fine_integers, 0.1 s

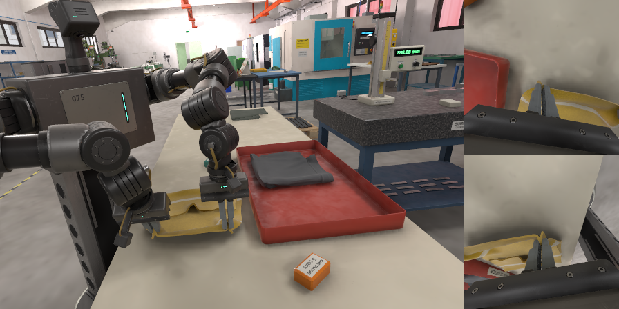R 463 -108 55, -33 39 -86, -75 -67 -2, 4. L 603 5 51, 5 -5 -100, -74 -68 -1, 4. Base. Camera 981 -428 444, -59 73 -35, 79 60 -7
46253,-10797,5472,-25790,11450,6971,420,60266,524,5094,28550,-12520,1033,442,0,0,0

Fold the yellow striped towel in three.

44959,-9447,7872,-26152,11598,6215,534,59071,1886,7647,28236,-12376,1831,454,-5,0,0
